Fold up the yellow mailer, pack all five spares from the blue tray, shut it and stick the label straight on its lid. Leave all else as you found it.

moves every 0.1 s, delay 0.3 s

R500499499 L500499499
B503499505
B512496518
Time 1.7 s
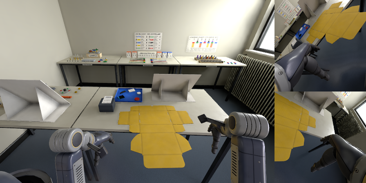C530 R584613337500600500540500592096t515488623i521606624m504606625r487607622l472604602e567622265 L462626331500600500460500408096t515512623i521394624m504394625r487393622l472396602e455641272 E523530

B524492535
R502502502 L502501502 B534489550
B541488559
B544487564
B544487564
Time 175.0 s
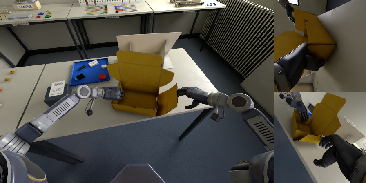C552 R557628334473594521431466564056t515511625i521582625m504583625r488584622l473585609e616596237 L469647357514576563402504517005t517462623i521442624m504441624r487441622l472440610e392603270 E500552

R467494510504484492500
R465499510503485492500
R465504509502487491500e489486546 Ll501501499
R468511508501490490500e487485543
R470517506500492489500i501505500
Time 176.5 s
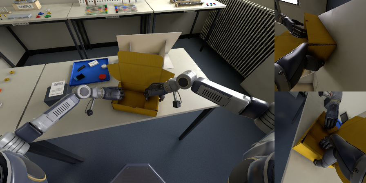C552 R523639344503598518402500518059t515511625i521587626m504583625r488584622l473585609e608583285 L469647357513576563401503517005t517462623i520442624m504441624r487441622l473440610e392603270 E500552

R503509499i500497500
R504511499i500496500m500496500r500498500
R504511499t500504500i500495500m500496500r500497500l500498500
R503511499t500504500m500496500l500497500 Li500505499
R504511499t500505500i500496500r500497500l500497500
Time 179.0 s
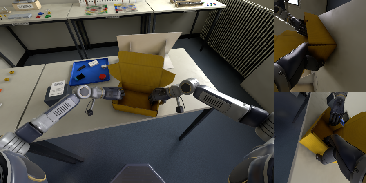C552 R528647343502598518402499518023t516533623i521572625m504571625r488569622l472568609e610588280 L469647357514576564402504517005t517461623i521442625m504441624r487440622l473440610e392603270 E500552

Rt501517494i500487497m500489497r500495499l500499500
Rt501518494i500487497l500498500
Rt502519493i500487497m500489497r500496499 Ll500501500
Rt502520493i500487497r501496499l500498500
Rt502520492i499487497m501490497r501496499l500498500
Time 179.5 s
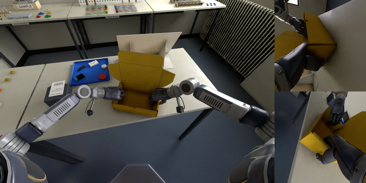C552 R529647343502598518402499518019t515535623i521569625m504568625r488567621l472567609e610588280 L469647357514576564402503517005t517462623i521442625m504441624r487440622l473440609e392603270 E500552

Rt502521491i499487496m501490497l500498500 Ll500502499
Rt502518493i499489497r500497499l500497500
Rt502518493
Rt503520491i500490497m500493497 Ll500501500
Rt503522489i500489496m500492497
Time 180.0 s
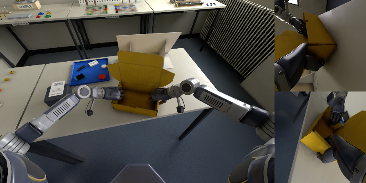C552 R529647343503598518402500518009t515539622i521563624m504563624r488563621l472565609e610588280 L469647357513576564401503517005t517462623i521442625m504441624r487440622l473440610e392603269 E500552

Rt504524488i500487495m500490496r500499500l501498500
Rt504523489
R498499499506500499500t503519492i499490497m500491497e502498498
R498499498512500498500t502516493i499492497m500492497l500499500
R498499497515500498500t502514494i500493498m500493497
R498500498516500498500t502513495i500494498
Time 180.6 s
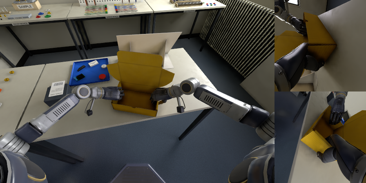C552 R529648343503598518402500518004t515541622i521560624m505560624r488561620l472561609e610588280 L469647357514576564401503517005t517462623i521442625m504441624r487440622l473440609e392603269 E500552

R498500499516499499500t502512496i500495499m500494497l500499500
R499500500515499499500t502511496
R500501502515499499500i500496499m500495498r500500501
R500502503514499500500t502512496i500495499m500494498l501498499
R500503503512499500500t501512496
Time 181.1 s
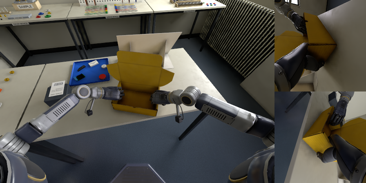C552 R529647344506590543402499518005t515540622i521560624m504560625r488561620l472560609e612591273 L468647357513576564401503517005t517462623i521442625m504441624r487441622l473440609e392603269 E500552

R501505503509499499500i500496499r500499500 Li500504498
R501508503507499498500t498513495l501500500
R502512503506500498500t497514495i500498499m500496498r500499500
R502515503507500498500t498515494i499496498m500497499r500499500l499500500
R502516503508499498500l499500500
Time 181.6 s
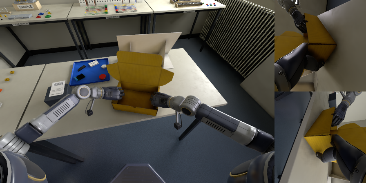C552 R529647346506579561401495516005t518539623i521559624m504559624r488561621l473560609e612598265 L468647358513575564401503516005t516462623i521443624m504441624r487441622l473441609e392604270 E500552

R502516503r500499500
R503517503
Rr500499500
hold
Rr500499500
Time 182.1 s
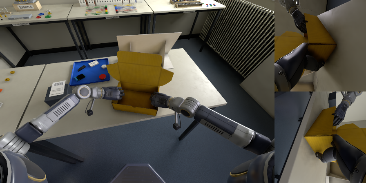C552 R529648347506577563401495516005t519538623i520558623m504558624r488560621l473560609e611600264 L468647358513576564401503516005t517462624i521443624m504441624r487441622l473441609e392604271 E500552

hold
Rr500498499
R503517502508499497500t498515494
R502519502509499497500 Li500503499
R502520501r500499500
R502521501509499497500
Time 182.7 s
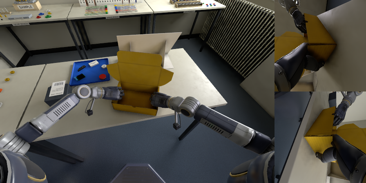C552 R529648347506578563401495516005t519538623i520558623m504558624r488559621l473560609e611600265 L468647358513576564401503516005t517462624i521443624m504441624r487441622l473441609e392603271 E500552

R502522501
R503522501509498497500 Lt499484493
Rr500499500
hold
R503521501
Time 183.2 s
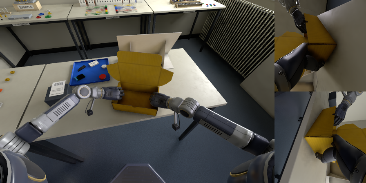C552 R528648347507577564402495517006t519536623i520557623m504557624r488558621l473560609e610602264 L468647358513576564401503516006t517463624i521443624m504441624r487441622l473441609e392603271 E500552

R503517501507499498500r500499500 L502501499501501499500
R502512501506499499500 L501500500
R501506501505500499500 L501499500501501499500
R501501501504500500500r500498499 L501498501501501500500t499484494
R503499506 L505498505
R507499511504500500500 L509498510
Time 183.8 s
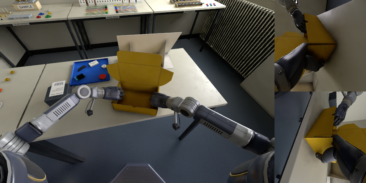C552 R528648347507578562402495517005t518536623i520556623m504557624r488558621l473560609e611601264 L468647358512576564401503515006t517463623i521443624m504442624r487442622l473441609e392603270 E500552

R510500514 L512499514e508497517
R512500515502501501500 L514500516500501499500
R512500516m500497499 L514500517
R512501515 L513499516500501499500
R507501509 L509500509
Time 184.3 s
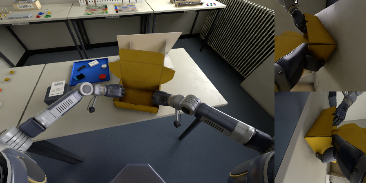C552 R531647350508577563402496518005t518537623i520557623m504558624r488558621l473560609e612598265 L471646362512576564401502516006t517462623i521442624m504441624r487441622l473441609e394602275 E500552

R502500503 L504500502
hold
Ri500497499r500498500
R499501499t499513496m500498499r500499500 Lt500487495
Rt500505499i500499500m500499500 Lt500495499i500501500m500501500r500501500
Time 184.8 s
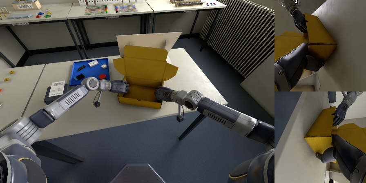C552 R536647356508577563402495519005t518537623i520557623m504557624r488558621l473560609e613592269 L476646369513576564402503517005t517462623i521442624m504441624r487441622l473441609e398601282 E500552

Rt500499500i500501500m500501500r500501500l500501500 Lt500501500i500499500m500499500r500499500l500499500
Rt500498500i500502500m500502500r500502500l500502500 L501500499500501500500t500502500i500498500m500498500r500498500l500498500
Rt500497499i500504500m500504500r500504500l500504500 Lt500502500i500496500m500496500r500496500l500496500
Rt500497499i500505500m500505500r500505500l500505500 Lt500503499i500495500m500495500r500495500l500495500
Rt498490500i500510501m500510500r500509500l500509500 Lt499510500i500491501m500492501r500490500l500491500
Rt498490501i500508502r500509500l500509500 Lt499511500m500493501l500491500
Rt498493501m500506501 Lt499508501i500494501m500494501r500494500l500492500
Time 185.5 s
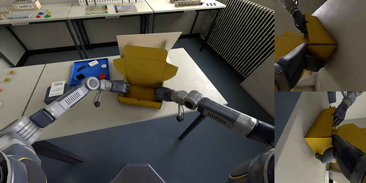C552 R536647356508577564402495518011t518533624i520559623m504560625r488560622l473562609e613592269 L476646369514576563402503518011t517466624i521440624m504440624r487439622l473439609e398601282 E500552

Ri501503501m500503501
hold
R500500499t499500500 L500499499i500499500
R500497499 L500496499
R500483498 L499482499
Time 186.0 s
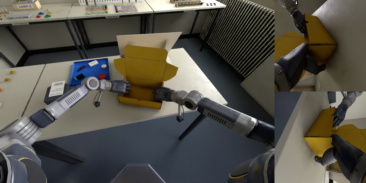C552 R536647356507577564402494518031t516523624i521569625m504570625r488571622l473573609e613592269 L476646369514576564402503518031t516476624i521431625m504430625r487429622l473427609e398601282 E500552

R500467499 L499467499e491482506
R501458499500501500500 L499459498500499500500e489477508
R503458498 L498459498500497499500e490479506
R510466495498503502500 L492467496498492497500e489485498
R518474492497506503500 L486476494496486495500e487489491
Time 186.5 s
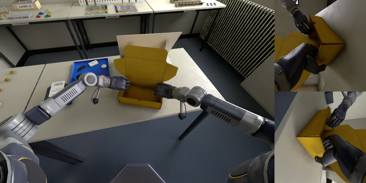C552 R536638356508577564402495519032t515523624i521570625m504570625r488571622l473573609e615589269 L476637369514576564402503518032t516476624i521430625m504430625r487429622l473427609e396597283 E500552

R526482490495508504500 L480485492495480493500e485494483
R532487488494510505500 L475491490495476492500
R534489487494510506500e511487472 L473493490494475492500
R534490486494510506500 L473493490493474492500
R534491487493511505500 L473493490493474491500
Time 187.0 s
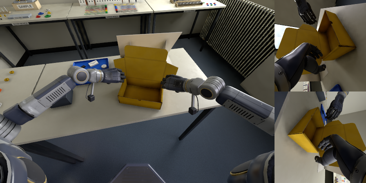C552 R546623353510581558405491529032t515523624i521570625m504570625r488571622l473573609e620579264 L468623366504579561401511492032t516476624i521430625m504430625r487429622l473427609e389589280 E500552

R534490487493511505500 L474493490494474491500
R534490487493510506500 L473494491493474492500
R535490487493510506500e502493475 L472493491493473492500
R535490488494510505500e501491478 L472493491493473492500
R535490487494511505500 L473494491494474492500
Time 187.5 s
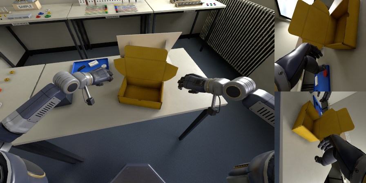C552 R565617345511589545414486549032t515523624i521570625m504570625r488571622l473573609e625574248 L453619361490586549420522445032t516476624i521430625m504430625r487429622l473427609e385595267 E500552

R535490487493511505500 L473494491494474492500
R534490487493510505500 L472493491493474491500
R534490487493510505500e499492484 L472493491493474491500
R535490487493511506500e499490484 L472493491493474492500
R535490487493511506500e498492487 L472494491493474492500e499496505
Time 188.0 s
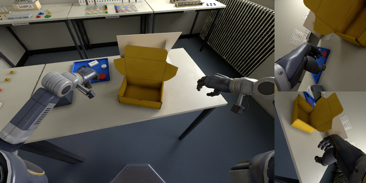C552 R584612338509594532427484567032t515523624i521570625m504570625r488571622l473573609e625571234 L437616356484594531461523411032t516476624i521430625m504430625r487429622l473427609e388603261 E500552

R535491487494510505500e498493489 L471494491493474492500e498494506
R535491487494510505500e499490490 L471493491493474492500
R535490487493510505500 L471493491493475492500
R534489487493511505500 L471494491494475492500
R533490487494510505500 L472494491494475493500
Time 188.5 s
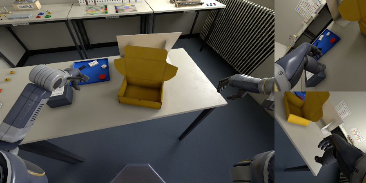C552 R603607331503598518444487581032t515523624i521570625m504570625r488571622l473573609e624567225 L421613350490599512513513402032t516476624i521430625m504430625r487429622l473427609e388603262 E500552

R521494491496506504500 L482496493496484496500
L494498497498495499500
hold
hold
hold
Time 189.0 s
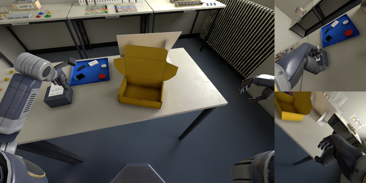C552 R618602325496600509458491590032t515523624i521570625m504570625r488571622l473573609e624563222 L410610346500600500549501413032t516476624i521430625m504430625r487429622l473427609e388600266 E500552

R500499499 Lt499503500i500495501m500498500
Lt499513502i501485502m501490502r501510495l500505499
Lt499526501i502473501m501477502r501524479l504523490
Lt500528499i502472498m502470500r502530459l506534472
Lt501524497i501482498m502474498r502519453l505528456
Li501490497r502507470l502511462
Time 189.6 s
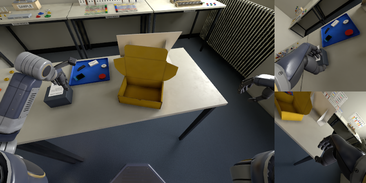C552 R618602325496600508458491590032t515523624i521570625m504570625r488571622l473573609e624563222 L409610346499600500550500413039t515480625i522424627m504427626r488431621l473428609e388600266 E500552

Ll500501481
Lr500500498l500498494
Li500499500r500499495l500500497
B505502500
Lr500500497 B516506501
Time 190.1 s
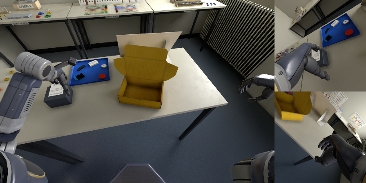C552 R618602325496600508458491590032t515523624i521570625m504570625r488571622l473573609e624563222 L409610346499600500550500413096t516512623i524395624m506394625r490460571l479461562e388600266 E500552

B528511502
B537515502
B545518503
B551521503
B553522503
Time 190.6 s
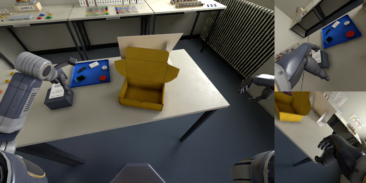C552 R618602326496600509458490590032t515523624i521570625m504570625r488571622l473573609e623563225 L409609347499600500550501413096t516513623i524394624m506394625r490460566l479461560e387600269 E500552

B552521503
B549519504
B544517503
B536515502
B526511501
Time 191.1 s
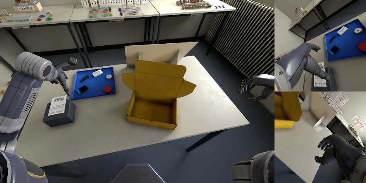C552 R618602325496600508458491590032t515523624i521570625m504570625r488571622l473573609e624563222 L409610346500600499550500413096t516512623i524394624m506394625r490460566l478461559e388600266 E500552

B514506501
hold
hold
hold
hold
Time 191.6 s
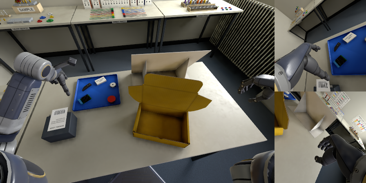C552 R618602324497600508458492590032t515523624i521570625m504570625r488571622l473573609e624562220 L410610345500600499550499413096t516512623i524394624m506394625r490460566l478461559e388600264 E500552

R498501503
hold
hold
hold
hold
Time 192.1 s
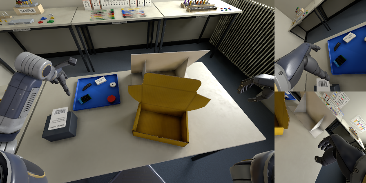C552 R618602325496600508458491590032t515523624i521570625m504570625r488571622l473573609e623563223 L409610346499600500550500413096t516512623i524394624m506394625r490460566l478461559e387600267 E500552

hold
L503514502500498500500t499493501i500507501m500508500
L506528505500495500500t499488501i500511501m500512500
L507533505500494500500t500488501i500513500m500512500
L508532505501495500500t500488500i500511500m500512500
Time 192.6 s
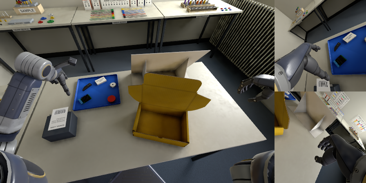C552 R618602325496600508458491590032t515523624i521570625m504570625r488571622l473573609e623563222 L409610346499600500550500413096t516512623i524394624m506394625r490460566l478461559e388600266 E500552

L508532504501495500500t500496500i500501500m500502500e510513497
L507532504500495500500t500483500i500508500m500509499r500499498l500499499e509511498
L506532505500495500500t500495500i500505500m500505500r500499500l500499500e511512499
L507531505501495500500t501486500i499507500m500507500r500500499l501500499e512512498
L505528503501496500500t500503500i500501500m500501501r500500501l501500501e510510497
